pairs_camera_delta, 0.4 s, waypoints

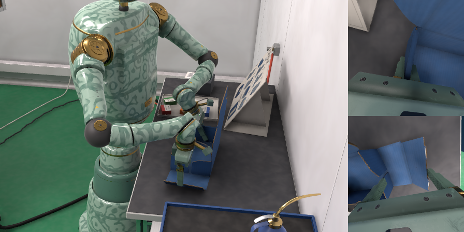R 38 199 1609, -1 80 60, -26 58 -77, 110. L 135 88 1894, 46 82 34, -24 48 -84, 9. Base. Camera 1912, 3 -86 -51

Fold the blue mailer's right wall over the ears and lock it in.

R: position x=-5 y=-2 z=-26 rotation rx=+8.5 ry=+1.0 rz=-2.3 grip=-20 | L: position x=+0 y=+5 z=+2 rotation rx=-0.8 ry=+0.1 rz=+0.5 grip=-9 | base forward=+0 left=+0 turn_left=+0.0
